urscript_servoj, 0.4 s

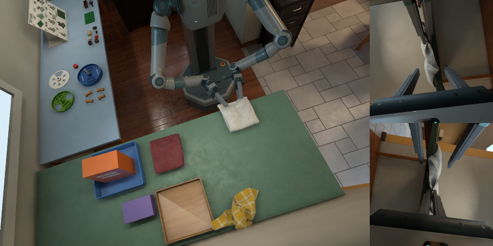R joints 47 29 -106 104 -55 -76 22, 619 -47 6, 96 27 0, 0 0 100, 9. L joints 59 25 -124 105 -48 -89 31, 613 58 5, 97 -25 0, 0 0 -100, 80. Torso joints 688. Base. Camera 1191 -297 1244, -40 -3 -91, 28 95 -16
servoj([0.8209, 0.5094, -1.8541, 1.8173, -0.9619, -1.3299, 0.3849]) # right
rq_move(238) # right
servoj([1.0254, 0.4380, -2.1667, 1.8399, -0.8351, -1.5549, 0.5403]) # left
rq_move(96) # left
set_torso([0.688])
set_base([0.000, 0.000, 0.0000])

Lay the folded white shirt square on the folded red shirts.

servoj([0.8212, 0.5096, -1.8540, 1.8177, -0.9601, -1.3291, 0.3851]) # right
rq_move(244) # right
servoj([1.0288, 0.4402, -2.1642, 1.8350, -0.8318, -1.5461, 0.5439]) # left
